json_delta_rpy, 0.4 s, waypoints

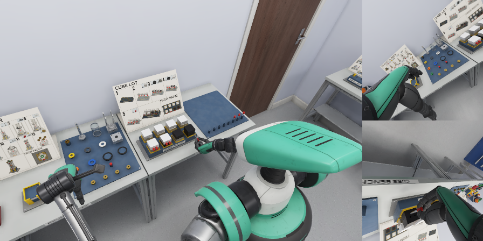R 482 -51 80, 97 -8 -24, -12 68 -72, 2, tips 14 38 124, 24 56 126, 6 54 125, -10 43 56, -22 42 51. L 369 565 332, -1 0 -100, -100 1 1, 96, tips 15 12 123, 21 -106 124, 4 -106 125, -13 -107 122, -28 -104 102. Base. Camera -69 468 1017, 57 -39 -72, -52 -85 6

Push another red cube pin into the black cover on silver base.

{"right": {"position": {"x": -10.4, "y": 56.0, "z": -7.1}, "rotation": {"roll": -9.9, "pitch": -10.6, "yaw": 10.0}, "grip": 0.00, "thumb": {"thumb_x": 2.3, "thumb_y": 10.7, "thumb_z": -4.0}, "index": {"index_x": -1.9, "index_y": -7.8, "index_z": -2.9}, "middle": {"middle_x": -0.2, "middle_y": -4.5, "middle_z": -2.6}, "ring": {"ring_x": -0.1, "ring_y": 0.2, "ring_z": -0.1}, "little": {"little_x": 0.8, "little_y": -0.8, "little_z": 0.7}}, "left": {"position": {"x": 0.0, "y": 0.1, "z": -0.1}, "rotation": {"roll": -0.2, "pitch": -0.4, "yaw": 0.4}}, "base": {"forward": -0.5, "left": -0.1, "turn_left": 0.0}}
